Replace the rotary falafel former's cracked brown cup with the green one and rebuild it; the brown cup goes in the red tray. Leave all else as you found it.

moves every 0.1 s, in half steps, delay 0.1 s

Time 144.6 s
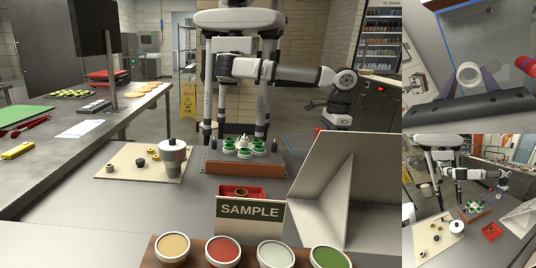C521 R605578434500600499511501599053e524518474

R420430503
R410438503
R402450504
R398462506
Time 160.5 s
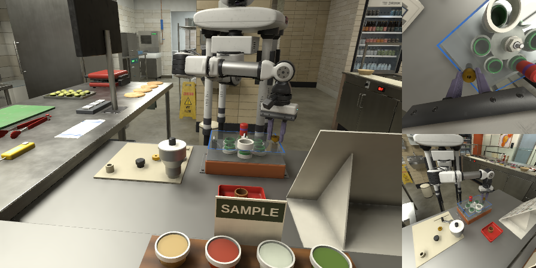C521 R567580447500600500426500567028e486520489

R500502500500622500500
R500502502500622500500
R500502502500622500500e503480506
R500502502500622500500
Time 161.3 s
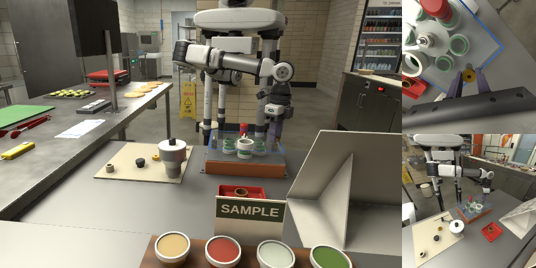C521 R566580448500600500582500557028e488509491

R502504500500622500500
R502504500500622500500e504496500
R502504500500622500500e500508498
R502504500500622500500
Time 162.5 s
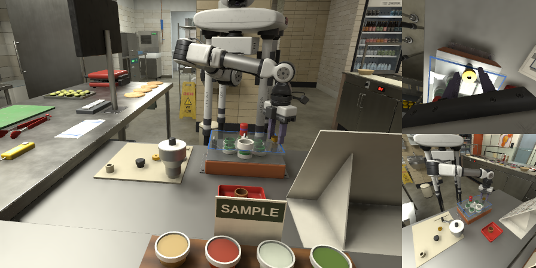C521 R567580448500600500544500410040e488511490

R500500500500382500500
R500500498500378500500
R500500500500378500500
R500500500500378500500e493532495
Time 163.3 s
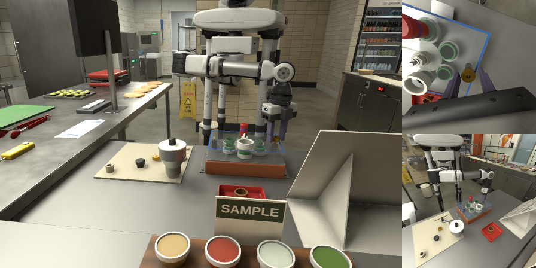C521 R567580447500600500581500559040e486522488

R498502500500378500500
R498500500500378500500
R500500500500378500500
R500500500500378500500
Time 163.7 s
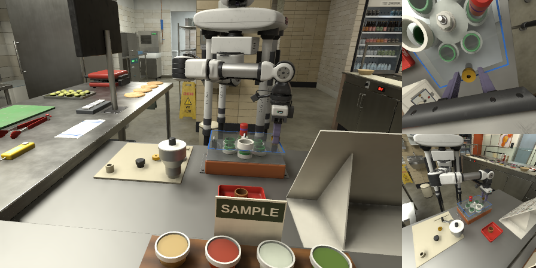C521 R567580447500600500504500600040e486526488

R500500500500378500500e502522496
R500500500500378500500
R500500500500378500500
R500500500500378500500
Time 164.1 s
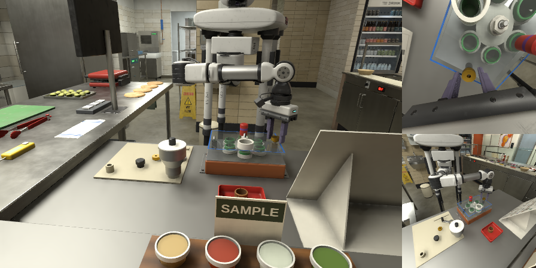C521 R567580447500600500425500566040e486529487

R500500500500378500500
R500500498500378500500
R500500498500378500500
R500498498500388500478
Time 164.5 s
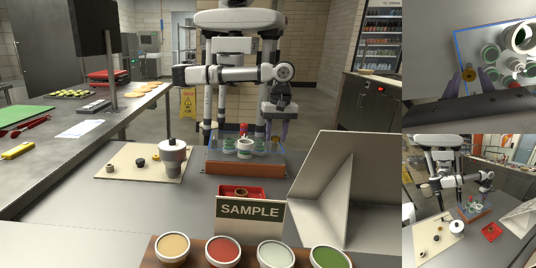C521 R567580447500600500402500482040e486532487

R500498500500428500500
hold
hold
hold
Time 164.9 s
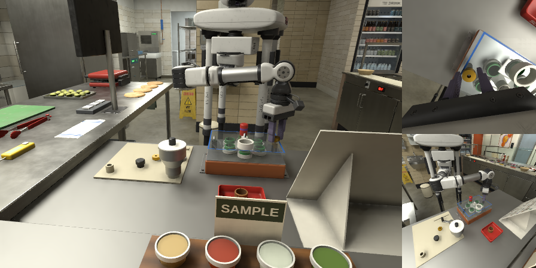C521 R567580447500600500418500443029e486532487

R498500500500500500500
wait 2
R500500500500550500500e500500500
R500502500500600502500
R500502500500620502500
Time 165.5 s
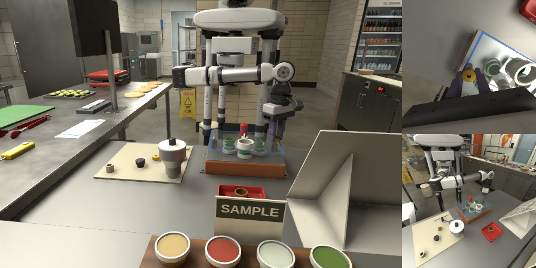C521 R567580447500600500407500464029e486532487

R500500500500620500500
R500500500500622500500e498490502
R500500500500622500500
R500500500500622500500
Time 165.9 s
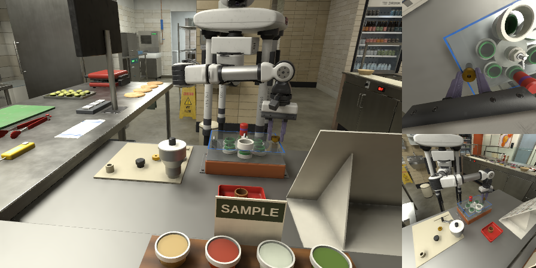C521 R567580447500600500413500550029e486529487

R500500500500622500500
R502500500500622500500
R502500500500622500500e504486500
R502500500500622500500
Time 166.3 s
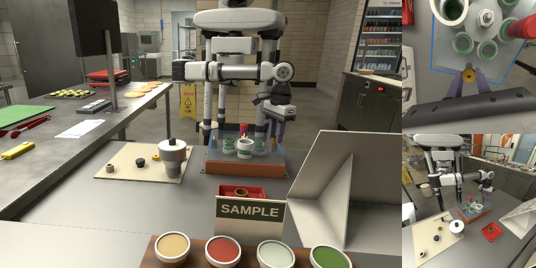C521 R567580447500600500484500599029e486526488

R502500500500622500500
R500500500500622500500
R500500500500622500500
R500500498500622500500
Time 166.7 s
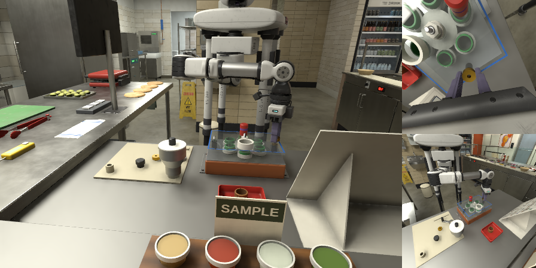C521 R567580447500600500567500574029e486521488

R500500498500622500500e504484502
R500500498500622500500
R500500498500624500500
R500500498500624500500
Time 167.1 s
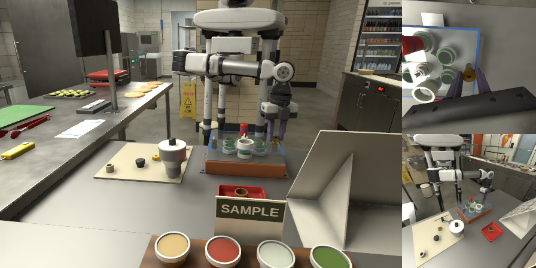C521 R567580447500600500600500494029e487517489

R500500498500622500500
R500500498500622500500
R500500498500614500514
R500500498500572500511
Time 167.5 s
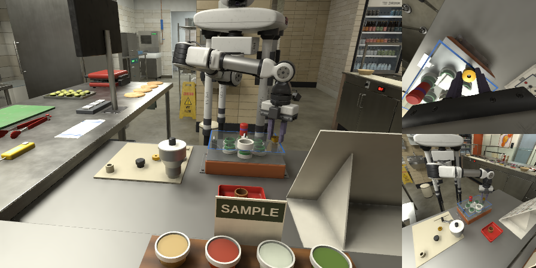C521 R567580448500600500558500418029e488511490

R498500500500528500500e500500500
hold
R500500500
hold
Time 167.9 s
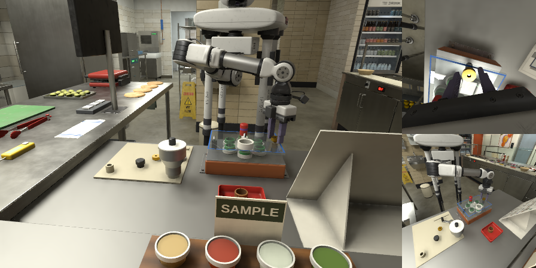C521 R567580447500600500538500408040e488511490

R500500500500490500500
R500502500500450500500
R500502500500406500500
R500500500500382500500
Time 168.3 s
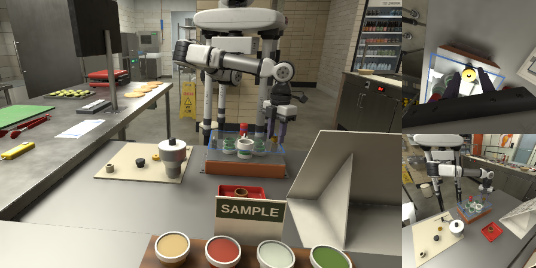C521 R567580447500600500560500420040e488513490

R500500500500378500500
R500500500500378500500
R500500500500378500500
R500500500500378500500
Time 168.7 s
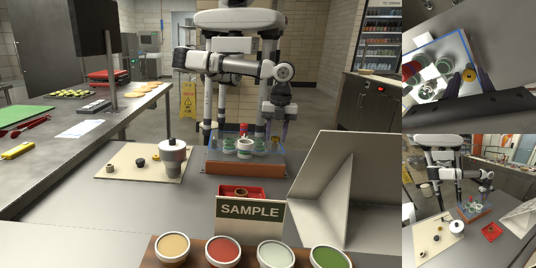C521 R567580447500600500600500496040e487518489

R502502500500378500500
R500502500500378500500e499528494
R500500500500378500500
R500500500500378500500
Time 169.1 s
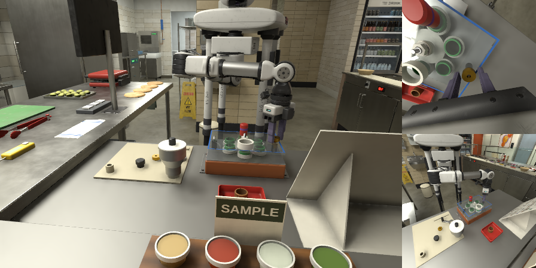C521 R567580447500600500565500576040e486523488

R500500500500378500500
R500500500500378500500
R500500500500378500500
R500500500500378500500
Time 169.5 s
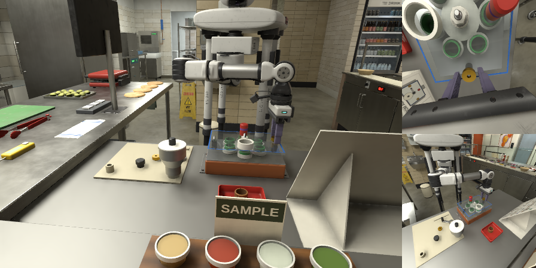C521 R567580447500600500482500598040e486527487

R500500500500378500500
R500500500500378500500e504520496
R500500500502378500500
R500500500500378500500
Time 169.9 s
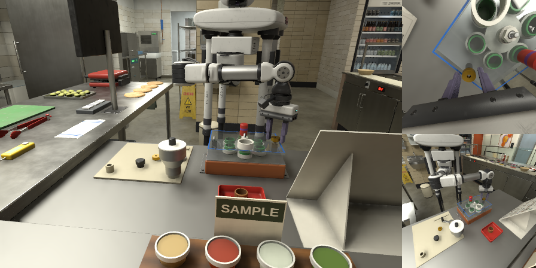C521 R567580447500600500412500547040e486531487

R500500500500378500500
R500500500500378500500
R500500498500388500479
R500500500500428500500
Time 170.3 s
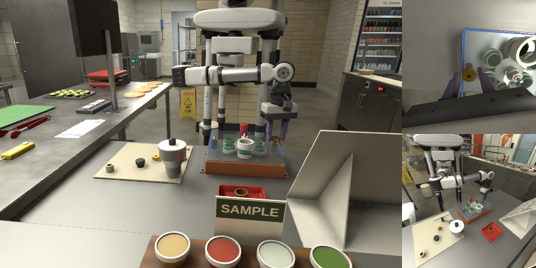C521 R567580447500600500408500461040e486532487

hold
R500500500
hold
hold
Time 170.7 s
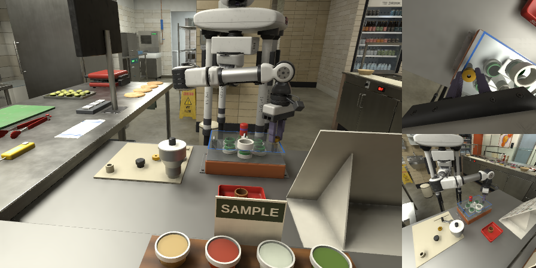C521 R567580447500600500418500443028e486533487

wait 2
R500500500500550500500
R500500498500600500500e500498500
R500500498500620500500
R500500498500620500500
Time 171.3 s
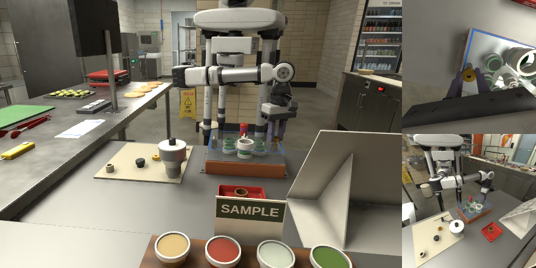C521 R567580447500600500401500485028e486532487

R500500498500622500500
R500500498500622502500
R500500498500622502500
R500500498500622500500
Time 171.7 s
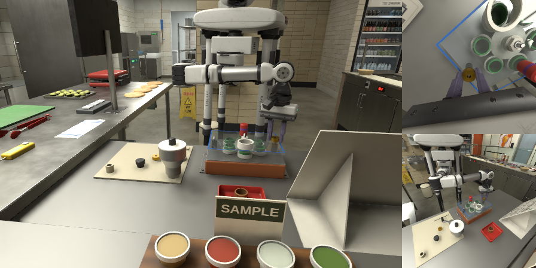C521 R567580447500600500426500568028e486529487

R500500498500622500500
R500500498500622500500
R500500498500622500500e500488502
R500500498500622500500
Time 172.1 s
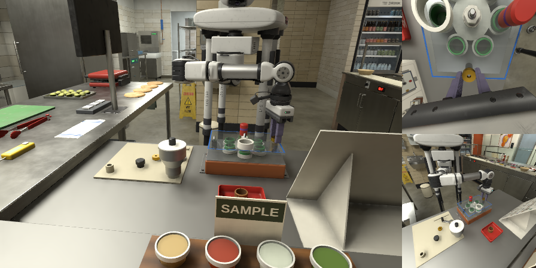C521 R567580447500600500507500600028e486525488

R500500498500622500500
R500500498500622500500
R500500498500624500500
R500500498500624500500
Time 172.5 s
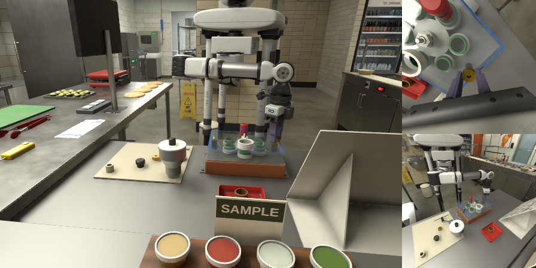C521 R567580447500600500582500557028e486521488

R500500498500622500500
R500500498500622500500e506482501
R500500498500622500500
R500500498500622500500
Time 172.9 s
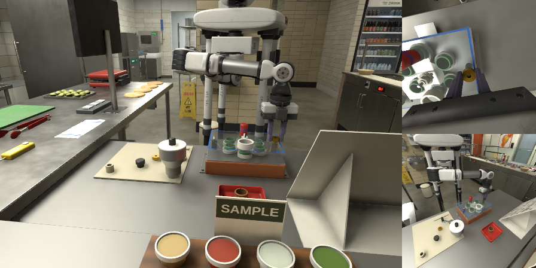C521 R567580447500600500596500471028e487517489

R500500498500622500500
R500500498500614500515
R500500500500572500512
R500500500500528500500
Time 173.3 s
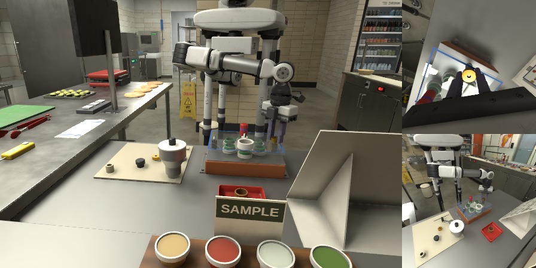C521 R567580447500600500543500410030e488511490

hold
R500500500500492500500
R500500500500450500500
R500500500500404500500
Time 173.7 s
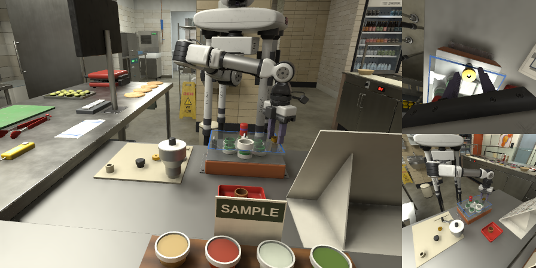C521 R567580447500600500544500410040e488512490

R500500500500382500500
R500500500500378500500
R500500500500378500500
R500500500500378500500e499532492
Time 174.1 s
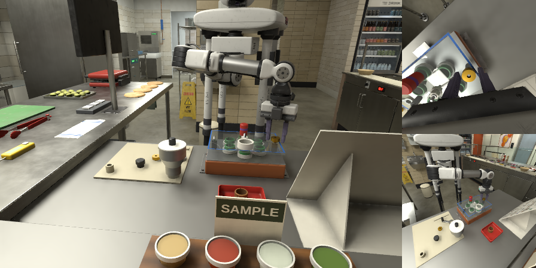C521 R567580447500600500597500474040e487517489

R500500500500378500500
R500500500500378500500
R500500498500378500500
R500500500500378500500
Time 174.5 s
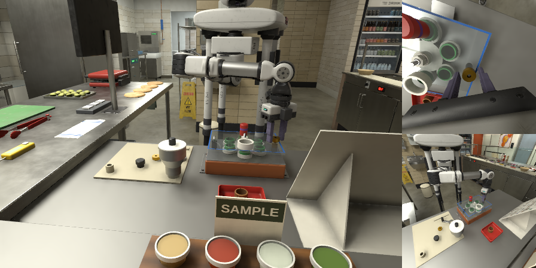C521 R567580447500600500581500559040e486523488

R500500500500378500500
R500500500500378500500
R500500500500378500500
R500502500500378500500
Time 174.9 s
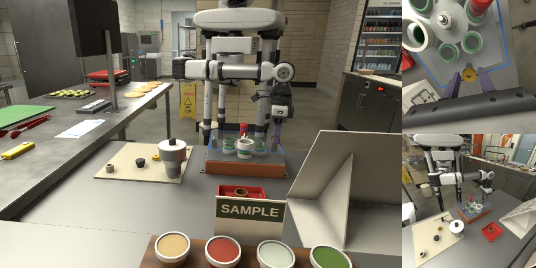C521 R567580447500600500504500600040e486526487

R500502500500378500500
R500500500500378500500
R500498500500378500500e500518498
R500500502500378500500
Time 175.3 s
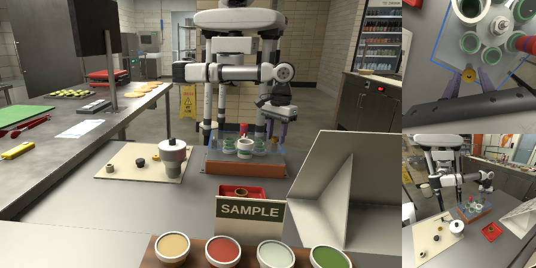C521 R567580447500600500425500566040e486529487

R500500500500378500500
R500500500500378500500
R500500500500378500500
R500500500500386500479
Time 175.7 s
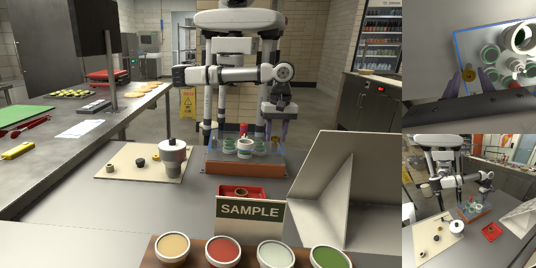C521 R567580447500600500402500482040e486532487

R500500500500428500500
hold
R500500500500496502500
hold
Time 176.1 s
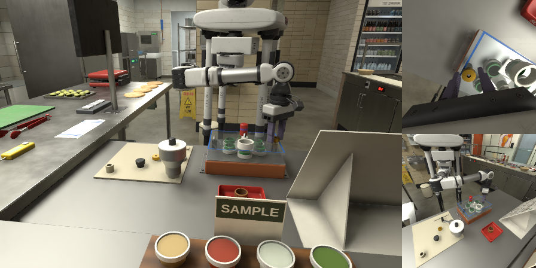C521 R567580447500600500418500443030e486533487

R500500500500500500500
hold
hold
R500500500500550500500e500500500
R500500500500600500500
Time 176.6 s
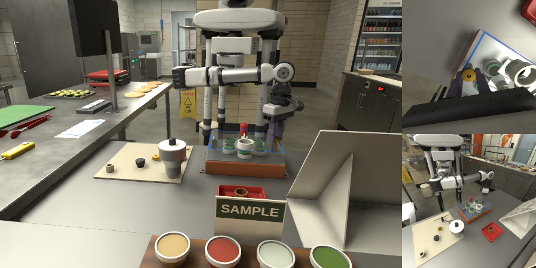C521 R567580447500600500416500445029e486533487

R500500500500620500500
R500500500500622500500
R500500500500622500500e502490500
R500500500500622500500
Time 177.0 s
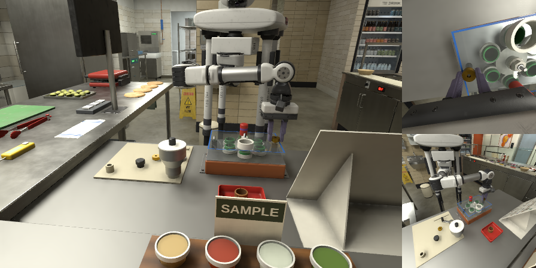C521 R567580447500600500404500529029e486530487

R500500500500622500500
R500500500500622500500
R500500500500622500500
R500500500500622500500e498492502
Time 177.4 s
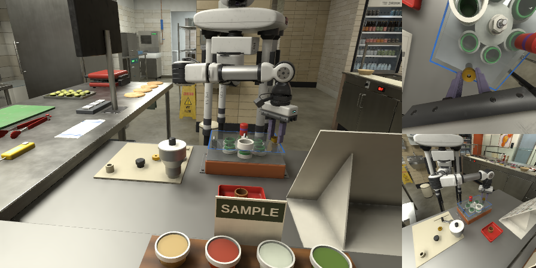C521 R567580447500600500463500593029e486527487

R500500500500622500500
R500500500500622500500
R500500500500622500500
R500500500500622500500
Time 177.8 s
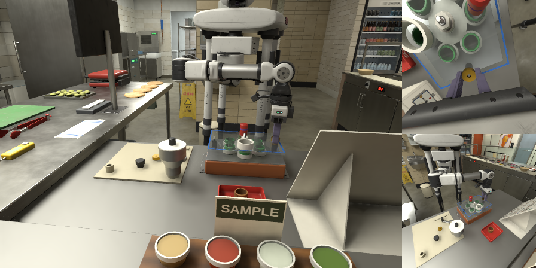C521 R567580447500600500549500587029e486524488

R500500500500622500500
R500500500500622500500
R500500498500622500500
R500500498500622500500
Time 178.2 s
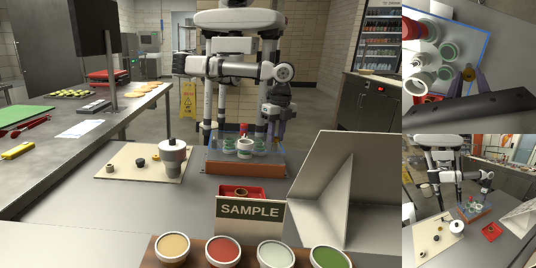C521 R567580447500600500599500516029e486519489

R500500500500622500500e502482504
R500500500500622500500
R500500500500622500500
R500500500500620500500
